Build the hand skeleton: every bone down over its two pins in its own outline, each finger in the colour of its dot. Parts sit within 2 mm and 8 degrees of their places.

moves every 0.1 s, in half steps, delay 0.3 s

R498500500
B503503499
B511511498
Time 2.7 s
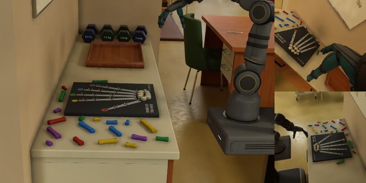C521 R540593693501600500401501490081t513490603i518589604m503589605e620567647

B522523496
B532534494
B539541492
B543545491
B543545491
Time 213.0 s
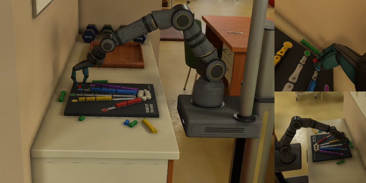C521 R446653666496600499401497516008t513528605i518548606m503549605e545578667

R577496409502548499500
R579498408502548499500
R580500406502548499500
R577500409502546499500
R571502417502542499500
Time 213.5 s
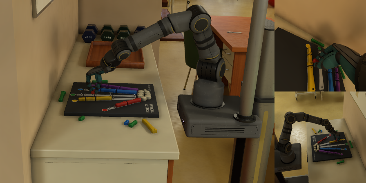C521 R463652647496600500413497548008t512528605i518548606m503549605e559576651

R558504432502536499500
R544506447499528498500
R525510468499518498500
R510514485
R501516498
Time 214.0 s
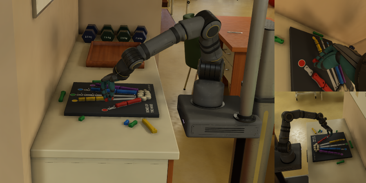C521 R478653629496600502431496573008t512528605i518548605m503549605e566579641

R500514500
R499512502
R501508502
hold
hold
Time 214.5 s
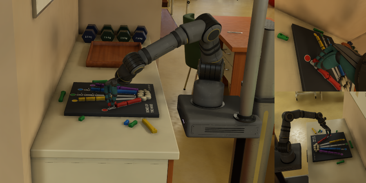C521 R480656626497600502436496576008t512528605i518548605m503549605e566582638

R498500501
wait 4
R499498504
hold
hold
R499498502
hold
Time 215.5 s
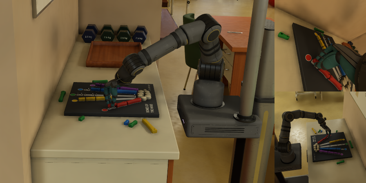C521 R480657626497600502435496576008t512528605i518548605m503549605e566582637

hold
R499498502505500503500
R499498502510502506500
hold
R501502502
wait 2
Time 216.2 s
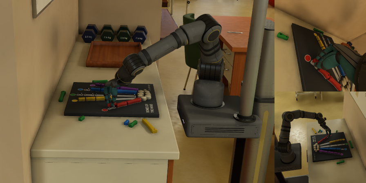C521 R480656626496600504436494576008t512528605i518548605m503549605e567582637

hold
R499498502499502498500
R501500502
hold
R500502500
R501502502
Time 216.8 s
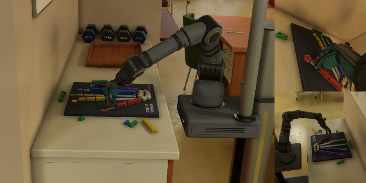C521 R480656627495600507436492577008t512528605i518548605m503549605e567583636

R499504502
R499506504
R499506502
R501506502
hold
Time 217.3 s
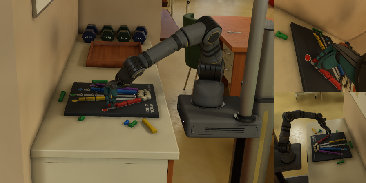C521 R480657627496600507437492577008t512528605i518548605m503549605e567583636

hold
hold
R501502502
R501504502
R499506502
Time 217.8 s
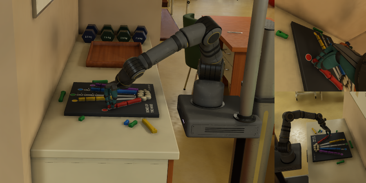C521 R480658627496600507437492577008t512528605i518548606m503549605e566584635

R499506502
hold
hold
Rt500506498i499495498m500498499
R499498502t500502500i500498500m500499500
Rt500499500i500501500m500501500
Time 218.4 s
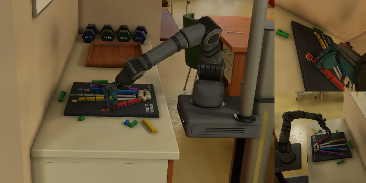C521 R480659626496600507437492577008t512528605i518548605m503549605e566584635

R499496502t500499500i500502500m500502500
R499492502t500499500i500502500m500503500
R499484504t500498500i500503500m500503500
R501472504t500495500i500506500m500506500
R501466502t500494500i500508500m500506500
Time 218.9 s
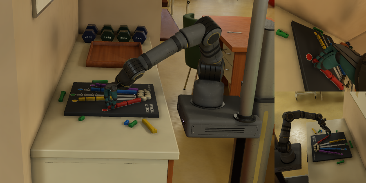C521 R480659627496600507437492577011t512526605i518549606m503550605e566584635

R500472500i500506500
Rt501498499
R499494502
hold
hold
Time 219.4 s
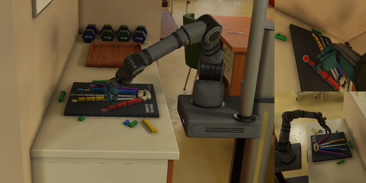C521 R480654627496600507437492577024t512521605i518557606m503557605e567582637

R506496492500494500500
R514494482500486500500
R527492464498474499500
R539492452498464499500
R547496444497458497500
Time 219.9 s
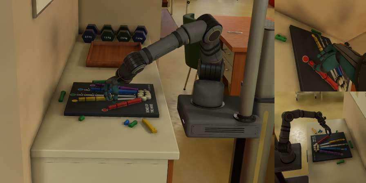C521 R481653626496600507436492576025t513521604i518558606m503558606e567582637

R550500441497456497500
R550504439497456497500
R549506437497456497500
R549510437497456497500
R550512441497456497500
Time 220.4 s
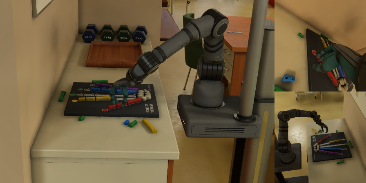C521 R489652615496600504418494557025t513521604i518558606m503558606e573578642

R545512451497462497500
R534510464497472497500
R520506480498484499500
R508504492
hold
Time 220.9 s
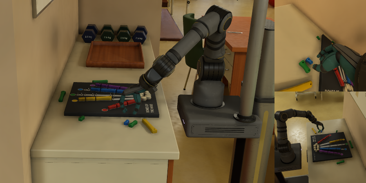C521 R500654603497600501404497529025t513521604i518558606m503558606e577574646

hold
hold
R488502518500504500500t500501500i500498500m500499500
R480506532500506500500t500505499i500495499m500498499
R474512540t500502501i500497500m500498500
R474516536t500502500i500498500m500499500e497502495
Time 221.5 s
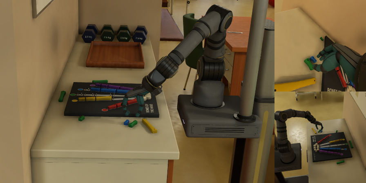C521 R502655601497600500403497525025t513521604i518558606m503558606e578574647

R482522526t500505499i500496499m500498499
R491526513t500501500i500501500m500499500
R497528505t500499500
R499524502
R498518501
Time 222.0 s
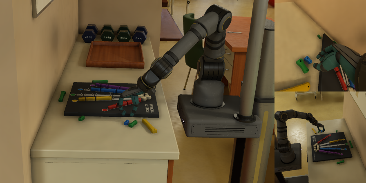C521 R497658607497600500404497527016t513525604i518553605m503555605e577574646

R498512501
hold
hold
hold
R501500498500504500500
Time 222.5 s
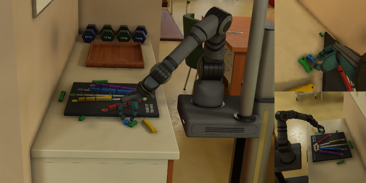C521 R497663607497600500404497527020t513523604i518555605m503555605e577576644

R503500495500506500500
R501500489
R497500488
R494500485
R492500486
R492500486
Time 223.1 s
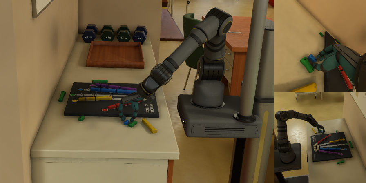C521 R497663606497600501405497530020t513523604i518555605m503555605e577576642

R492500488
R495500491
hold
R498500499
hold
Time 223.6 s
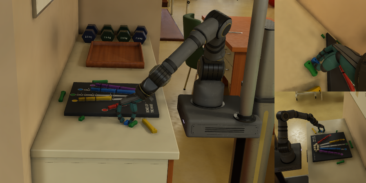C521 R496663603497600501405497530019t513523604i518555605m503555605e576578640

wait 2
Rt500502501i500497500m500497500
Rt500504500i500495500m500495500
Rt500505500i500494500m500495500
Rt500506500i500494500m500495500
Rt500505500i500494500m500495500
Rt500500499i500499500m500494500
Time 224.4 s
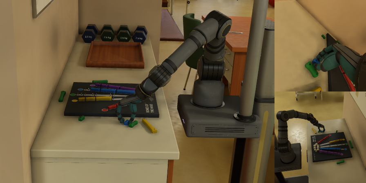C521 R496663602497600500405497530017t513524605i518553606m503553605e576578639

R499502502t500504498i499497498m500499499
Rt501509497i499495497m500499498
Rt501511497i499494498
Ri500495499
Rm500498499
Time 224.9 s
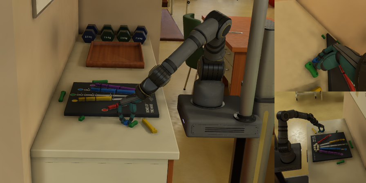C521 R496663602497600500405497530010t513526605i518549606m503547606e576578639

Rt500509498
hold
hold
R499494502
R499488502
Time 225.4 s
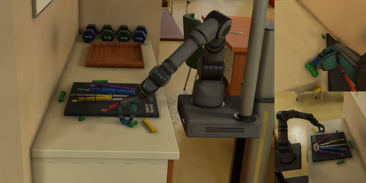C521 R496663602497600501405497530009t513528604i518549606m503549605e576579639

R501476502t500507498
R501468502t501506498i500496498
R501460502
R499458504
R493466512500494500500
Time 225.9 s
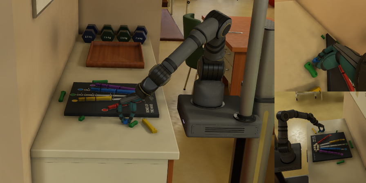C521 R496662602497600501405497530009t512528605i518549606m503549605e576578640

R487478522500486500500
R477488537500476500500
R471492547500468500500
R466490557500462500500
R463490562500458500500
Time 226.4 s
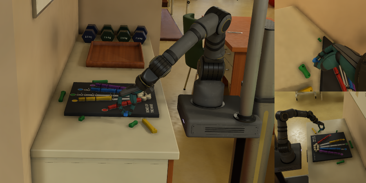C521 R495655603497600500404497527009t513527604i518549605m503549605e576575645

R461492564500456500500
R461494564499454498500t501507498i499495499
R461494564499454498500t501508498
R462494566499456498500i499494498
R462492566500456500500t500507498i500495498
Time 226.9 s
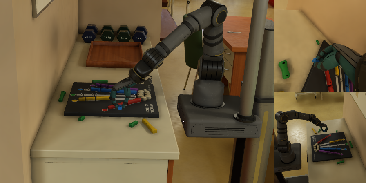C521 R489653613497600500400497504009t513527604i518549605m503549605e573570656

R462494568500456500500t500506498
R460496567501454502500i500496499
R456498568500454500500
R456496566500454500500
R456494566498454501500
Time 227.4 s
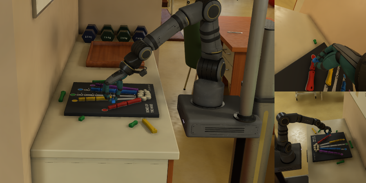C521 R481652628498600499405498469009t512527604i518548605m503549605e569568666

R458494565499454502500
R459498565499452502500t501508498i499495498
R459500565498452501500i499494498
R459500565498454501500
R459502565500454500500
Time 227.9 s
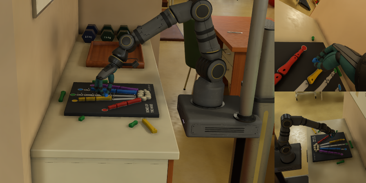C521 R472651641499600498420498440009t512527604i518549606m503549605e561570671

R459502565500456500500
R459502565500454500500
R459502565500456500500
R461502564500454500500
R463502564500456500500
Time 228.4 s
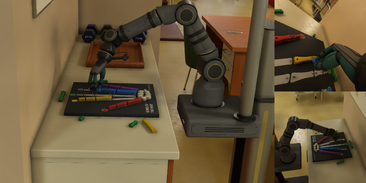C521 R464651653499600497442497419009t512528604i517548605m503549605e549575674

R465504563500458500500
R468506558500462500500
R472508549500468500500
R479508537500474500500
R488510524
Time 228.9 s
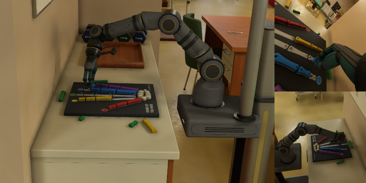C521 R454652667500600497474497403009t512528604i517548605m503549605e534587680

R495512512500492500500
R499514504t500506499i500496499
R498516501
R498512501
R498510501
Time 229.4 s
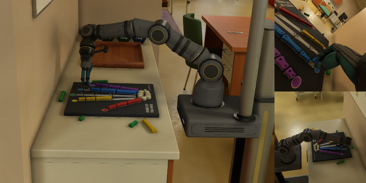C521 R450653674501600497491497400009t512528604i517548605m503549605e526598685

hold
hold
hold
hold
hold
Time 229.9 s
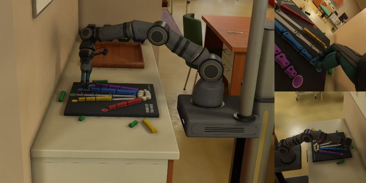C521 R450656675500600497492497400009t512527605i517548606m503549605e525599685

hold
R502498499
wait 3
R502500499500508500500
R501500498500516500500
R502500499
hold
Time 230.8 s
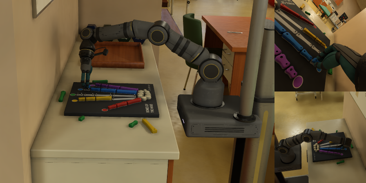C521 R450656674500600497492497400009t512527605i517548606m503549605e526599685

hold
Rm500499500
R500500500
hold
hold
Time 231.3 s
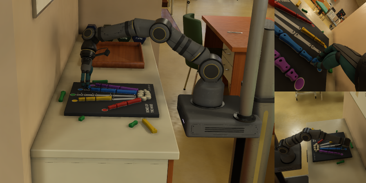C521 R450656674500600497485497401009t512527605i517548606m503549605e527596684

hold
R498500501
R498502501501500502500e500500492
hold
R500504500
R501506502
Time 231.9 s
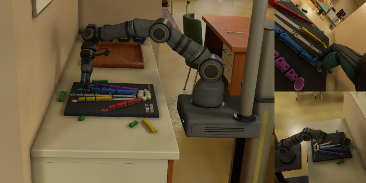C521 R450657674500600497485497401009t512527605i517548606m503550606e527596684

R501508502
hold
R500504500
hold
hold
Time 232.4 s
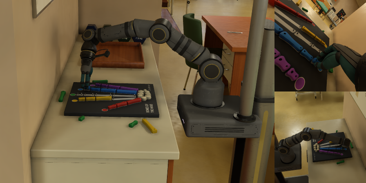C521 R450658674499600498485498401009t512527605i517548606m503550606e527596683

R500500500
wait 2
R500502500
R500504500
R500506500
R500506500t502506498m500498499
hold
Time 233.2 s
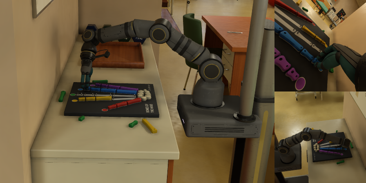C521 R450658674499600498485498401009t512527605i517548606m503550606e527596683

hold
R500502500t502507498
Rt502508498
Rt502509498i500495498m501497499
Rt501507498i500496498m500498499
R499500498t500502500i500499500m500499500
Rt500499500i500501500m500501500
R500498500t500498500i500502500m500502500
R500498500t500498500i500502500m500503500
R500492500t500498500i500503500m500503500
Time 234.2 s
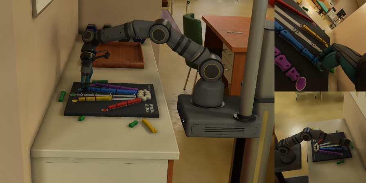C521 R450659674499600498485498401009t512527604i518548605m503549605e527597683

R500484500t500495500i500507500m500506500
R500472500t501496500
R500466500t501498500
R500472500
Rt500501500
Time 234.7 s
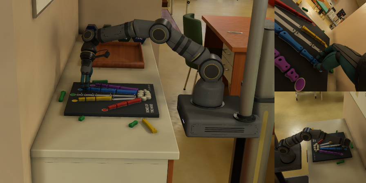C521 R450658674499600498485498401019t512522605i518554605m503554605e527596683

hold
hold
hold
R496498499498508501500t500503500i500498500m500499500
R493496498498514501500t501507498i500496499m500498499
R488492493498524501500t500502500i500499500m500499500
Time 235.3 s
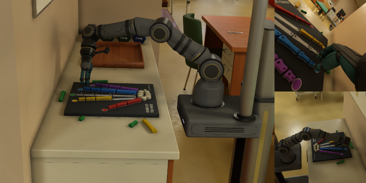C521 R450654674499600498485498401022t513522605i518557605m503557605e527595683

R484492488500532500500i500499500m500499500
R481492484500538500500
R479494483500542500500
R479494485498544501500
R479496483498544501500
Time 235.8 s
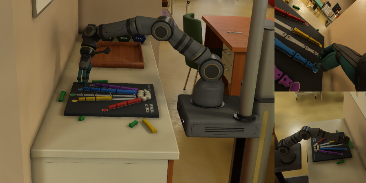C521 R448653673499600497473497404017t513525604i518555605m503555605e529593683

R477496483500544500500
R476498482500544500500
R474498482500544500500
R474500482498544501500
R474502482499544502500
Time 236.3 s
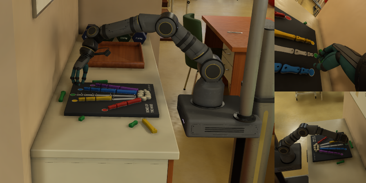C521 R444652669498600497443497418018t513524605i518554605m503555605e532588679

R474502482501544502500
R477502483501544502500
R479502483500544500500
R479504483500544500500
R476504482500544500500
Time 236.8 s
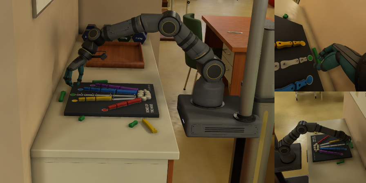C521 R439652665497600497420496441018t513524605i518554605m503555605e535586674

R476506482501544502500
R476506482501544502500e500516446
R477506483501542502500
R479506485501540502500
R482506488501532502500
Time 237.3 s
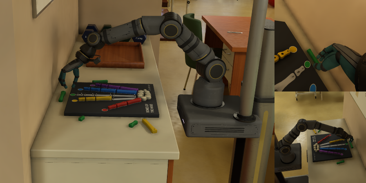C521 R434653661496600498405496469018t513524605i518554605m503555605e535587666

R487506489501526502500
hold
hold
R499500502500502500500
hold
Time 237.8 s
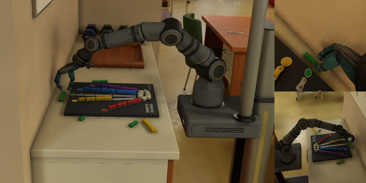C521 R430655658495600499400495493018t513524605i518554605m503555605e535591656

hold
R494506500
R489512499
R487518499
R488520503
R490520503
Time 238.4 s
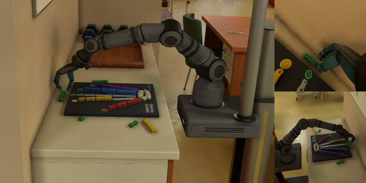C521 R430655658495600500400495495018t513524605i518554605m503555605e535592655

R494520502
R496514501
R500510500
hold
R500502500
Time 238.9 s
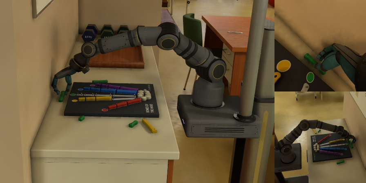C521 R428660658495600499400495495018t513524605i518554605m503555605e532595655

hold
hold
R501502502
R501506502
R501510502
R501512502
